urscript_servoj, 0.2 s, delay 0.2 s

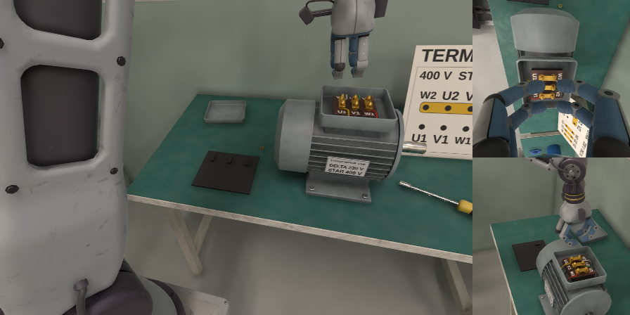R joints 29 19 91 -2 61 -32, 819 -290 295, 12 -11 -99, 99 8 11, 15, tips 18 -16 131, 18 16 131, -18 16 130, -18 -15 131. Torso joints 305. Base. Camera 275 -215 535, 70 23 -68, 25 -96 -7
servoj([0.5049, 0.3355, 1.5830, -0.0400, 1.0649, -0.5597])
rq_move(224)
set_thumb([0.018, -0.016, 0.131])
set_index([0.018, 0.016, 0.131])
set_middle([-0.018, 0.016, 0.130])
set_ring([-0.018, -0.015, 0.131])
set_torso([0.305])
set_base([0.000, 0.000, 0.0000])

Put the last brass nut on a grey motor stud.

servoj([0.4322, 0.3142, 1.6139, 0.0055, 1.0662, -0.8073])
set_base([0.000, 0.000, -0.0001])
